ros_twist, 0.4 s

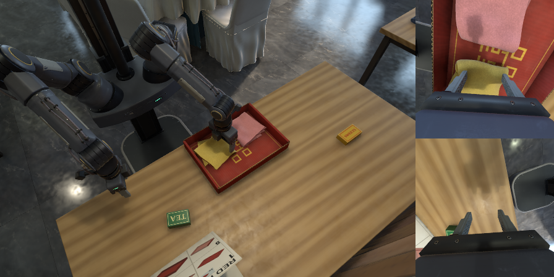R 514 -239 896, 0 1 -100, -97 25 0, 60. L 544 166 828, 0 0 -100, 99 17 0, 80. Base. Camera 1005 -140 1706, -49 25 -83, 56 82 -8

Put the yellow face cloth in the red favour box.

right_twist: {linear: {x: 0.000, y: 0.000, z: 0.000}, angular: {x: 0.00, y: 0.00, z: 0.00}}
right_gripper: {position: 0.060}
left_twist: {linear: {x: -0.003, y: -0.003, z: -0.013}, angular: {x: 0.01, y: 0.00, z: -0.23}}
left_gripper: {position: 0.080}
cmd_vel: {linear: {x: 0.000, y: 0.000}, angular: {z: 0.000}}
